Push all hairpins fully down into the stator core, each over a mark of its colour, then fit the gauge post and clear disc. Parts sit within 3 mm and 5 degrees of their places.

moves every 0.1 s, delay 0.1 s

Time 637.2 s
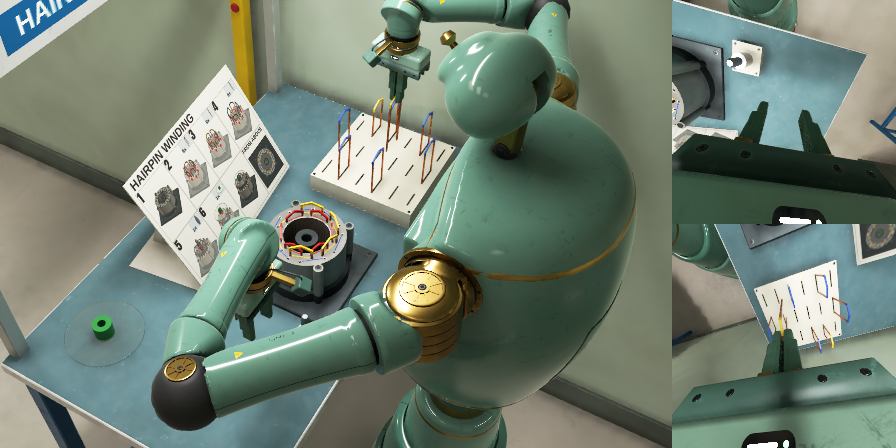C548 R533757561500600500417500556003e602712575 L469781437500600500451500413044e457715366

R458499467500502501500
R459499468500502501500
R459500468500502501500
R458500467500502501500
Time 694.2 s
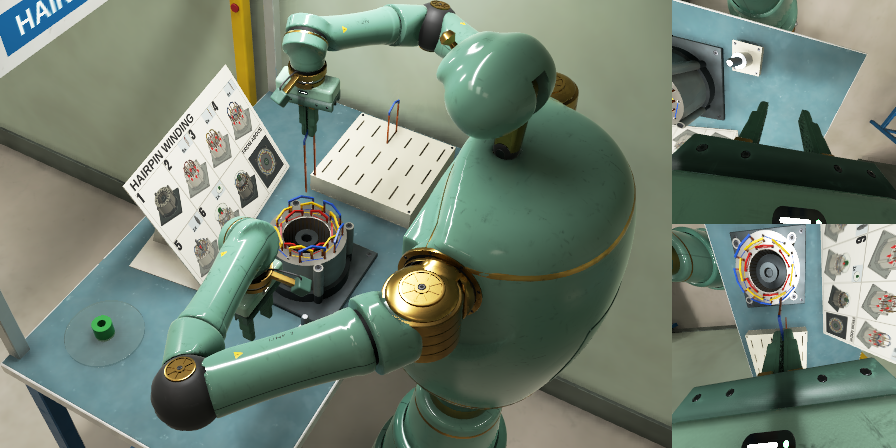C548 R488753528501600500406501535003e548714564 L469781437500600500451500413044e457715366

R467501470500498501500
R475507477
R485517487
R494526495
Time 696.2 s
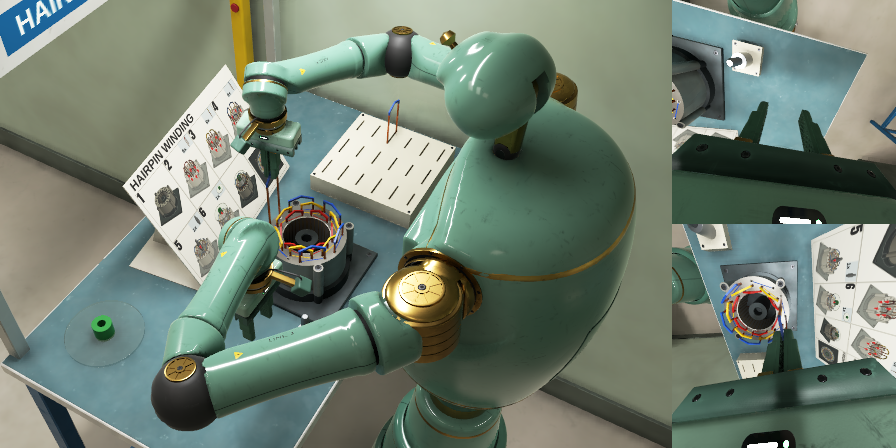C548 R472767515500600500406500533003e533720552 L469781437500600500451500413044e457715366

R501508500
R501513499
R500520500
R500526500
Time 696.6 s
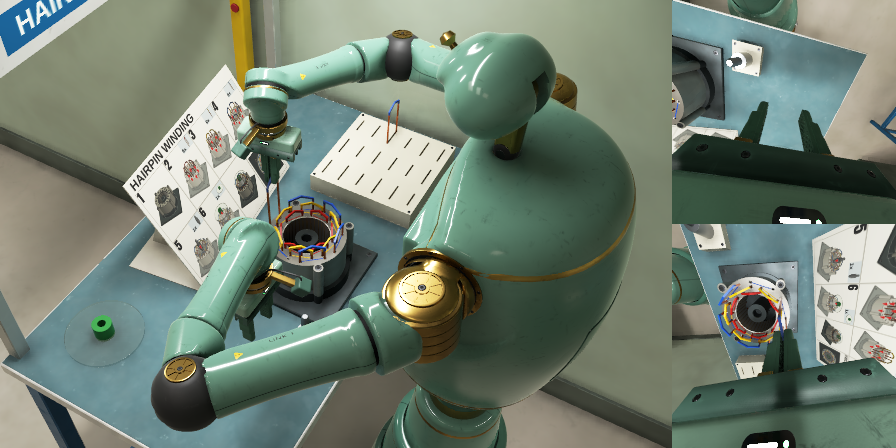C548 R472771515500600500406500533003e534722551 L469781437500600500451500413044e457715366

R500533500
R500537500
R500536500500499501500
R500532501
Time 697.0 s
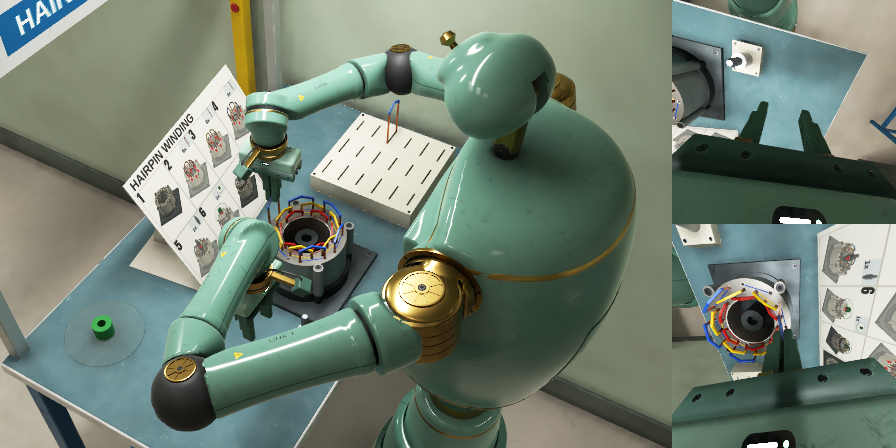C548 R472784515501600500406501533003e535730550 L469781437500600500451500413044e457715366

R500523501
R500515500500500500516
R499507500
hold
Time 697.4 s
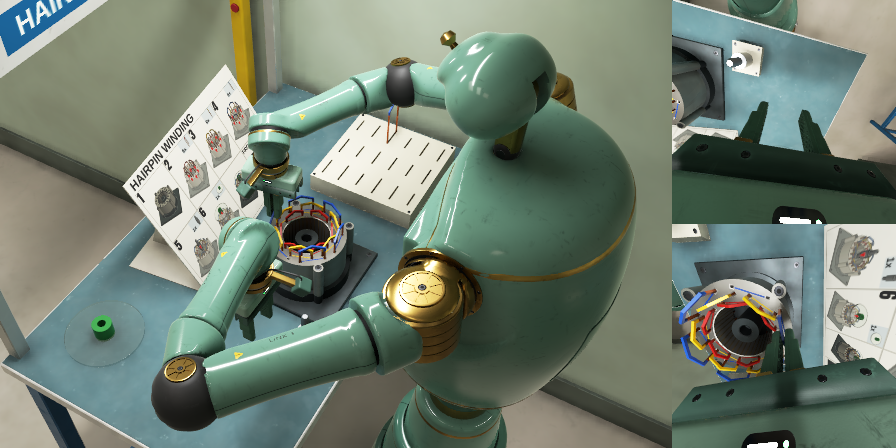C548 R472795515500600500405500532019e536736548 L469781437500600500451500413044e457715366

hold
hold
hold
R501487501
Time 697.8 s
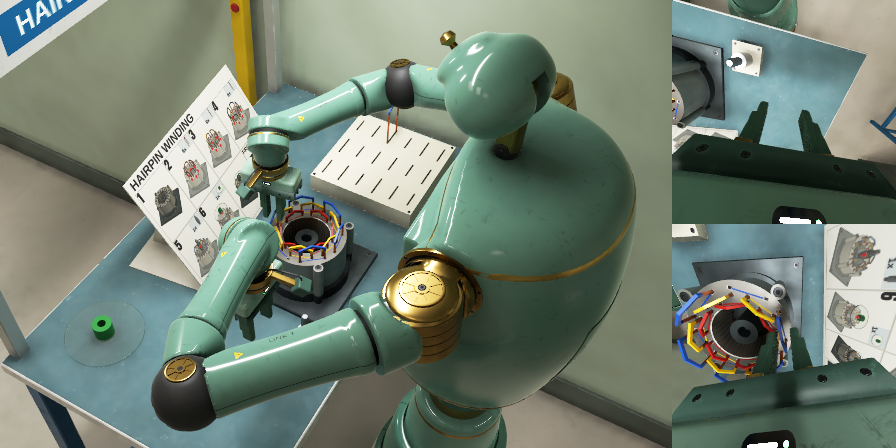C548 R472796515500600500405500532019e536736548 L469781437500600500451500413044e457715366

R504476504
R514479518500501500500
R526489533500502500500
R532495543500502500500
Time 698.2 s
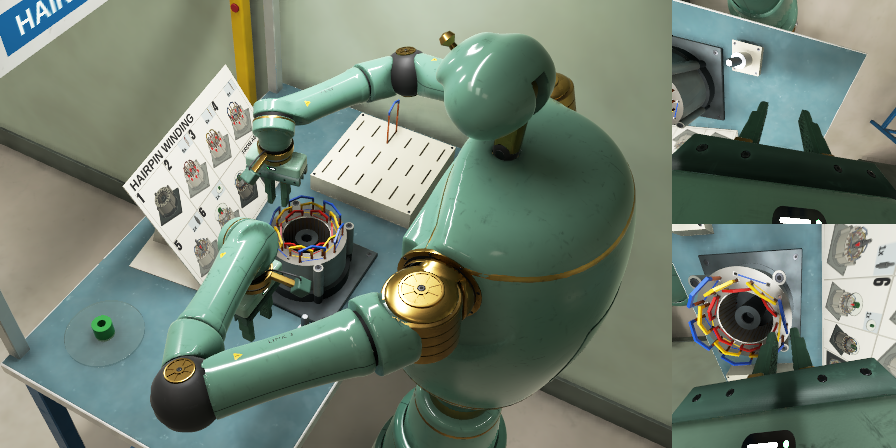C548 R476788520500600500406500533019e538732553 L469781437500600500451500413044e457715366

R533499545500502500500
R533501543500503499500e539499523
R532501543500503499500
R533501544500503500500
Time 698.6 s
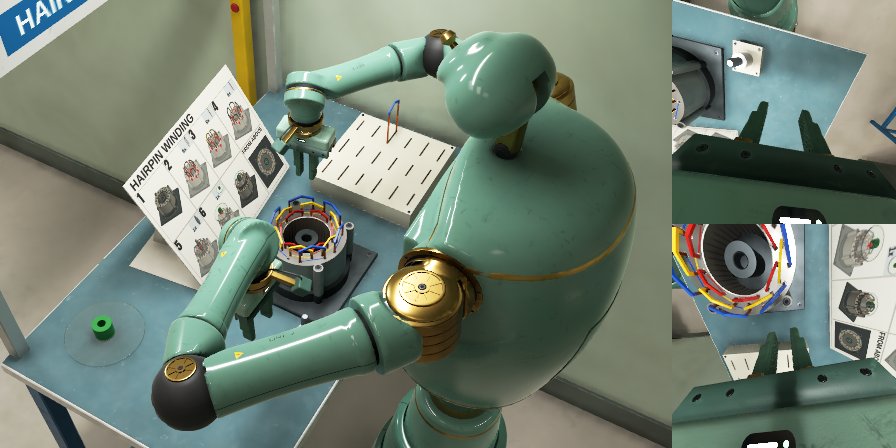C548 R490788539500600500407500537019e555730565 L469781437500600500451500413044e457715366

R533501543500503500500
R533501544500503499500
R532501544500503499500
R532501543
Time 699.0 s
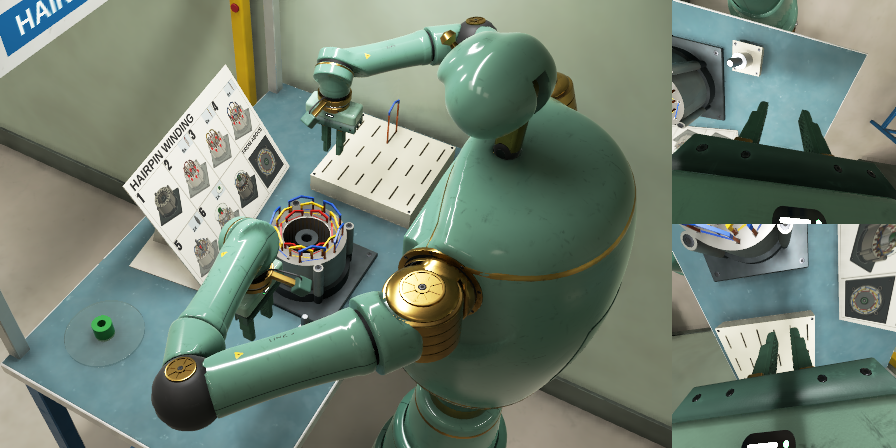C548 R504788559500600500409500541019e573727572 L469781437500600500451500413044e457715366

R533501543500502500500
R533501543500503500500
R533501544500503500500
R532500543500503500500
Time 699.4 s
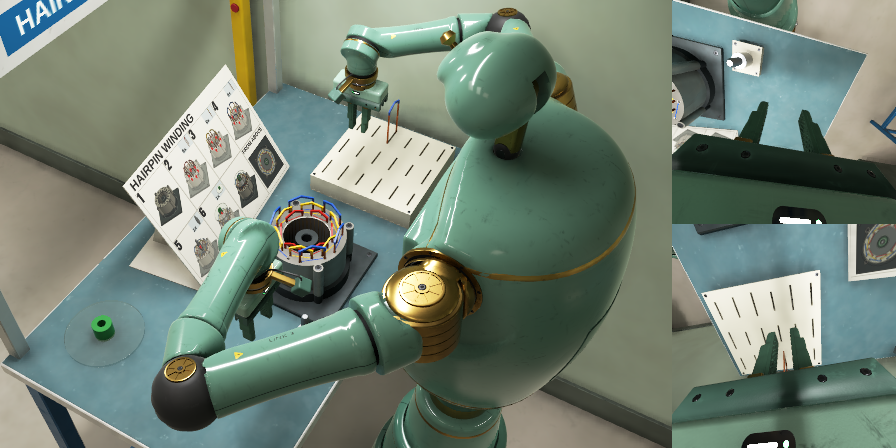C548 R518789578500600500410500544019e588724575 L469781437500600500451500413044e457715366

R532500542500503500500
R532501543500503500500
R531501541
R525500533
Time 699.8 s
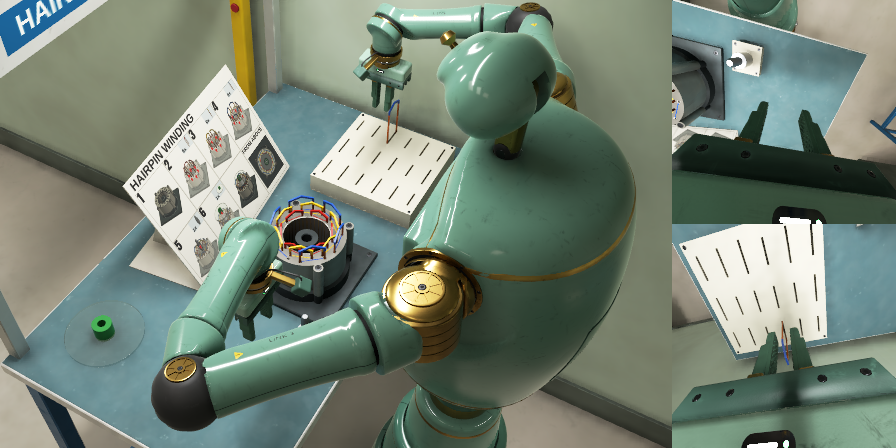C548 R532789597499600500412500548019e599721575 L469781437500600500451500413044e457715366

R517500522
R509500512
hold
hold
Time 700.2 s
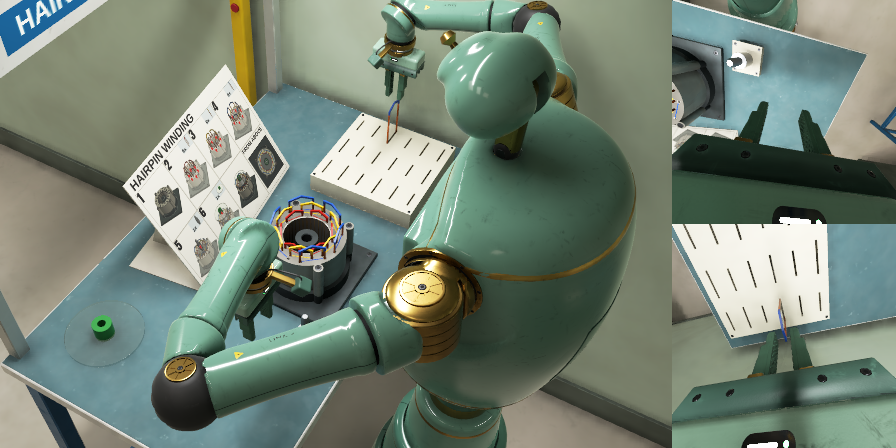C548 R539789606499600500412500548019e602719575 L469781437500600500451500413044e457715366

hold
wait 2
R499499499
hold
hold
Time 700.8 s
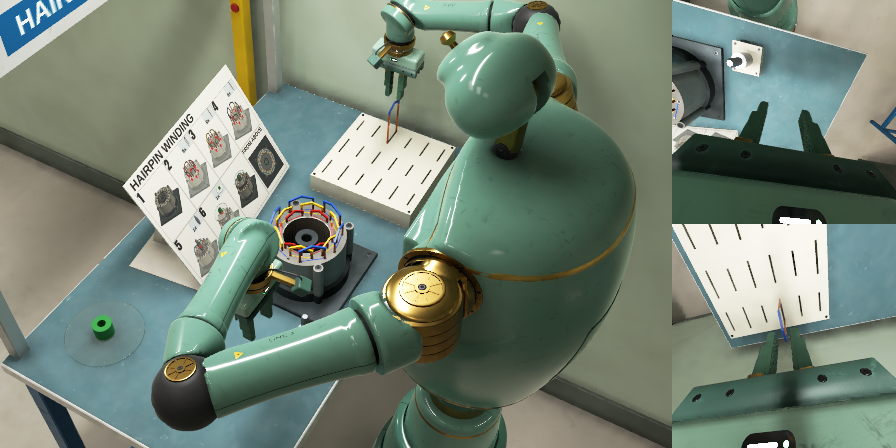C548 R538789606499600500412500548019e602719575 L469781437500600500451500413044e457715366

R500500499
hold
R500501500
R501507499
R503513499
R503516499
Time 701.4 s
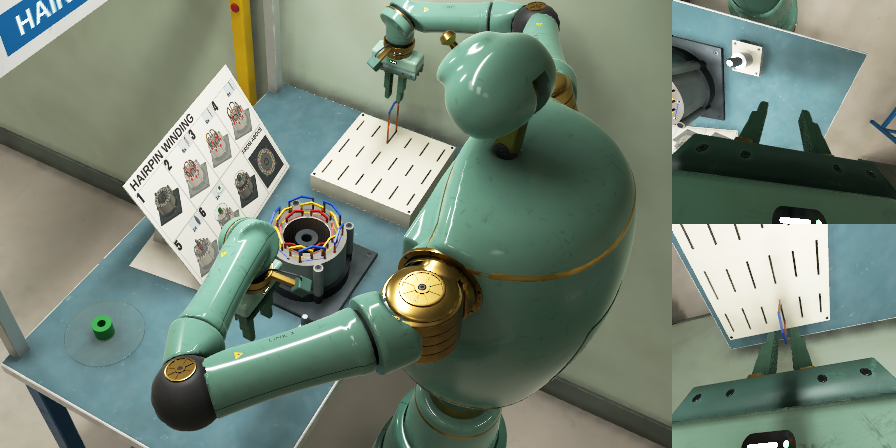C548 R538791606499600500412500548019e602720575 L469781437500600500451500413044e457715366

R501515500
R500510500
R500504500
hold
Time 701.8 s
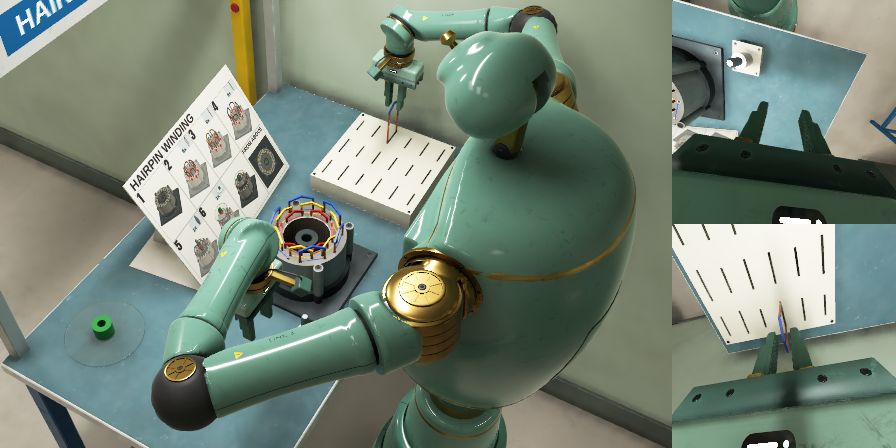C548 R539797606500600500412500548019e601722574 L469781437500600500451500413044e457715366

hold
R501499499500500500482
hold
R500500500
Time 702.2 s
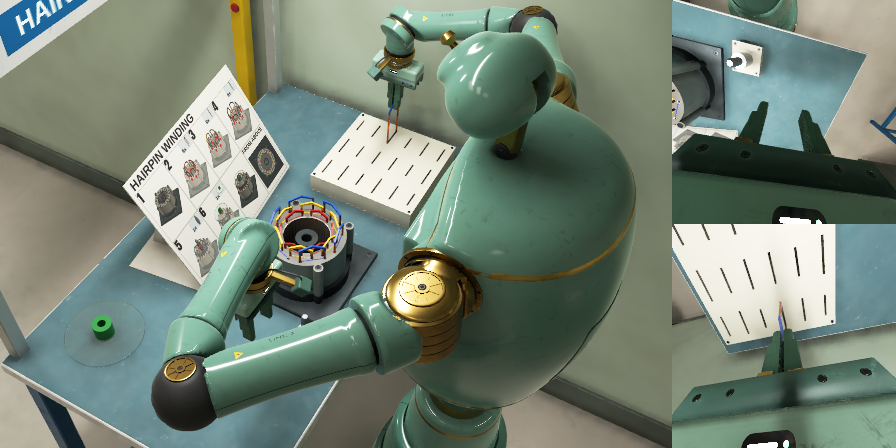C548 R539797605500600500412500548003e601722574 L469781437500600500451500413044e457715366

hold
R500498500
R500488500
R500476500
R501462500
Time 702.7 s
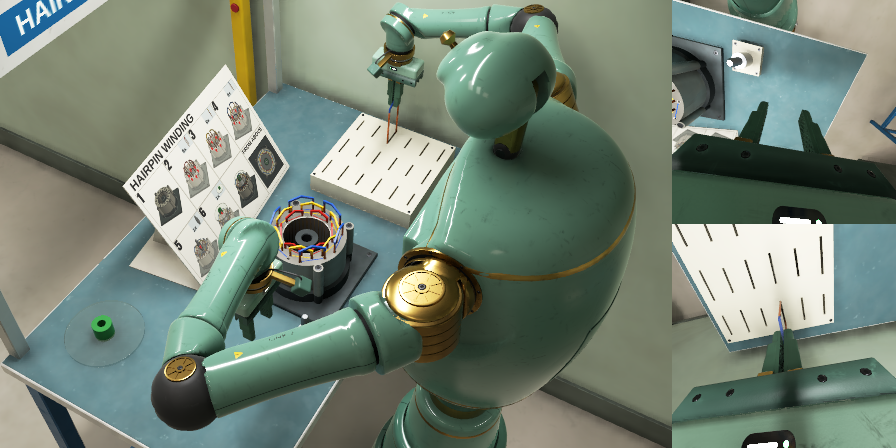C548 R539794606500600500412500548003e601721575 L469781437500600500451500413044e457715366

R500451499
R500446499500499499500
R498446496500496499500
R491455484500492500500
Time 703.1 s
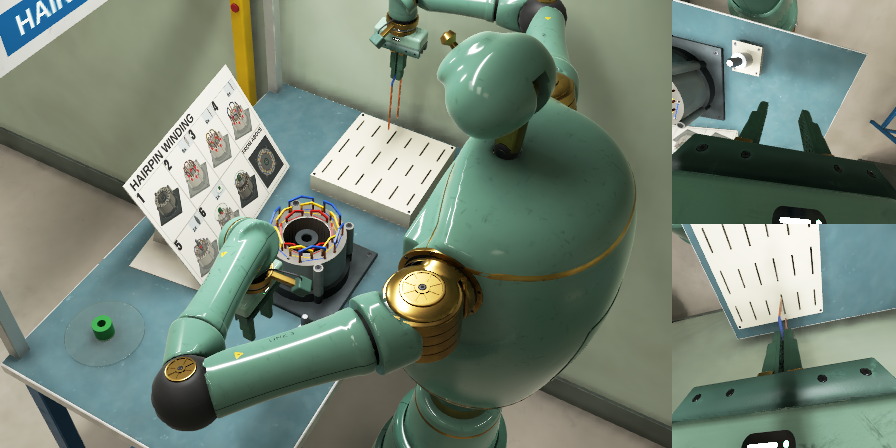C548 R539773605500600501412499547003e604715575 L469781437500600500451500413044e457715366

R483466470499488500500
R477480460499486499500
R473490454500485499500
R472495452500485500500
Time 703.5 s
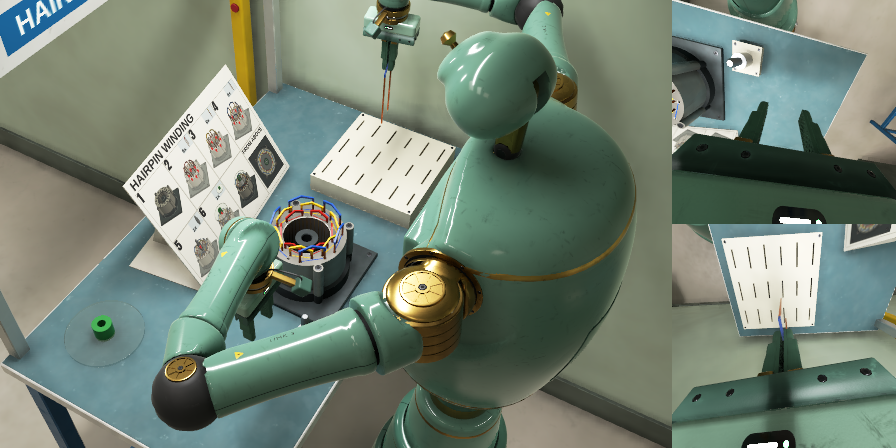C548 R531760591500600500405500530003e602712575 L469781437500600500451500413044e457715366

R473496452499485500500
R473496452499485500500
R473496452499485500500
R472496452500484500500
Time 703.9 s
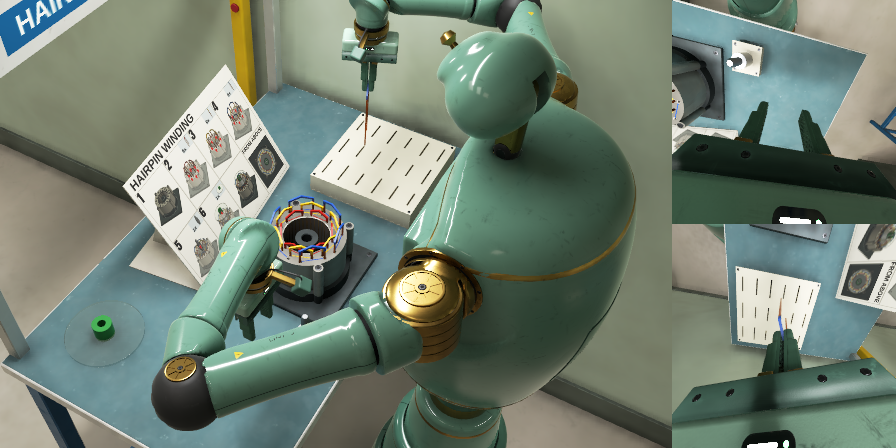C548 R519758570500600500400500507003e592713576 L469781437500600500451500413044e457715366

R473495453500485500500
R473495452499485500500
R473496453499485501500
R473496452500485501500e457503489
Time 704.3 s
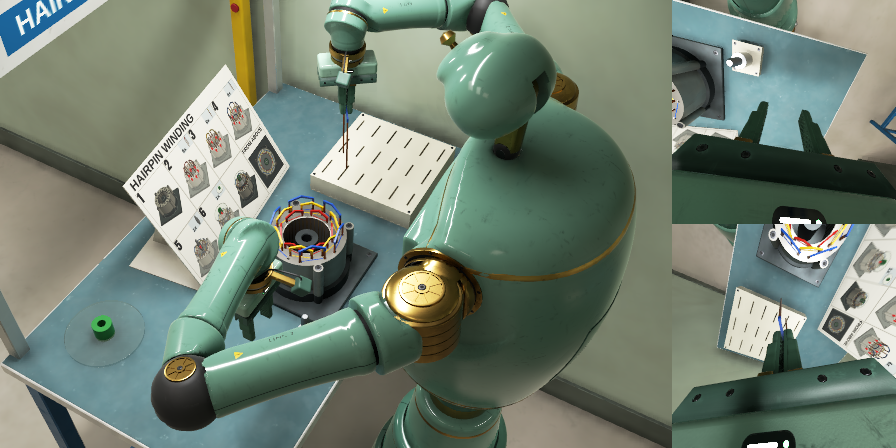C548 R507757549501600500401501484003e575713575 L469781437500600500451500413044e457715366

R473495452500485500500
R473495453500485500500
R473496453500485500500
R473496452499485501500
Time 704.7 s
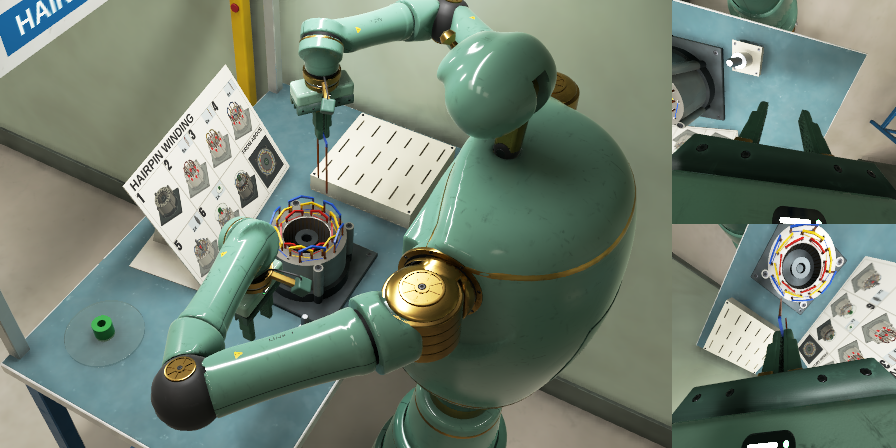C548 R495755529501600501408501462003e556712569 L469781437500600500451500413044e457715366

R473495453499485501500
R473495453500485500500e459498469
R474496454500486500500
R477499460500490501500
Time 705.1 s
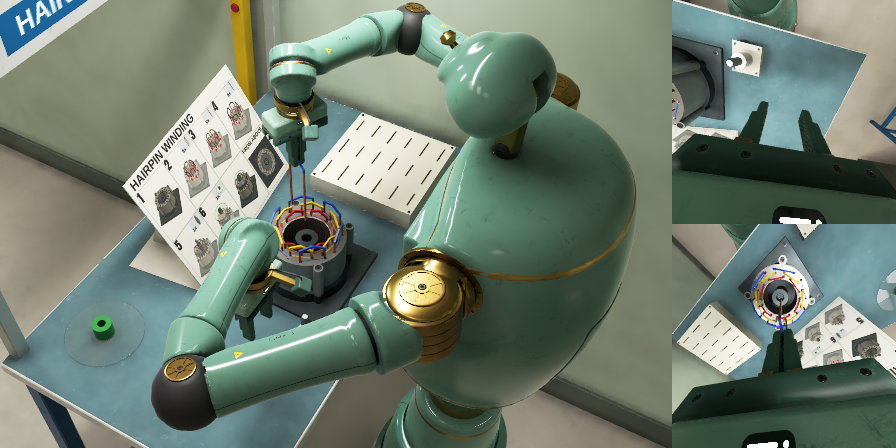C548 R483753508501600500419501442003e538710557 L469781437500600500451500413044e457715366

R482504469499493501500
R489515482499496501500
R496525494
R500527500
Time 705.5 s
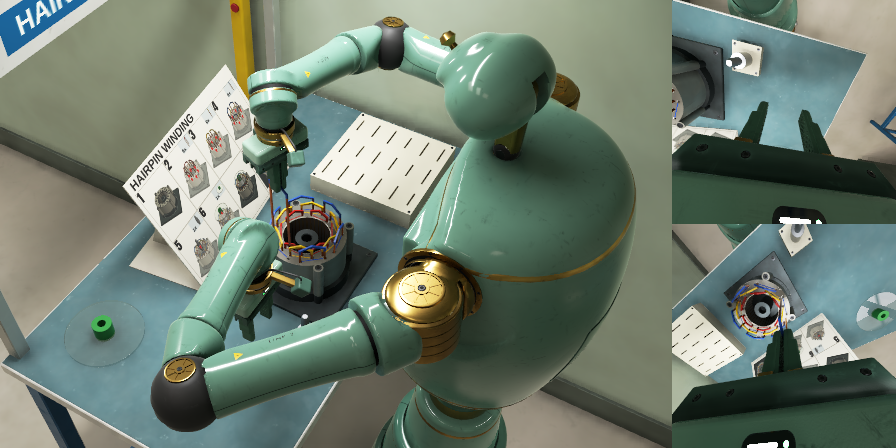C548 R477757496500600500424500435003e527711546 L469781437500600500451500413044e457715366

R501524501
R500513501
hold
R501500500
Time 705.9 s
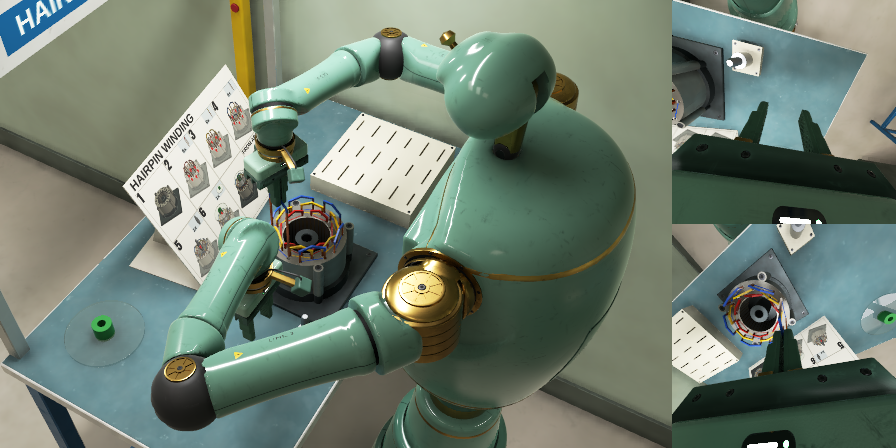C548 R476766496500600500424500435003e528717546 L469781437500600500451500413044e457715366

R501500500500499500500
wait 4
R501499500
hold
R501499500
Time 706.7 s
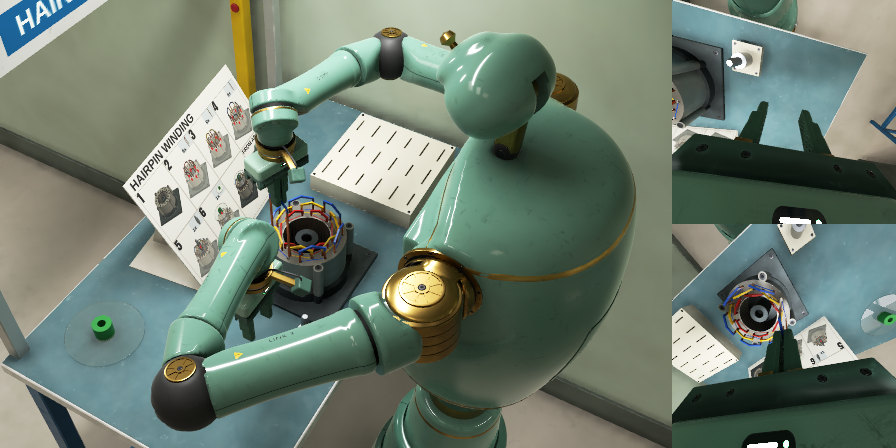C548 R477766496500600500425500434003e528717546 L469781437500600500451500413044e457715366

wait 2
R499500502
R498501503
R499502502
R500503501
